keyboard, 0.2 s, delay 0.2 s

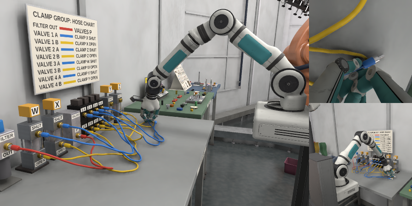R -33 371 1248, -13 93 35, 84 -9 54, 17, tips 0 -10 147, -20 6 93, 17 23 146, -6 9 147, 13 4 124. Base. Camera 393, 0 22 98, 100 -1 0

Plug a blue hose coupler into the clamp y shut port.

> r4 x15
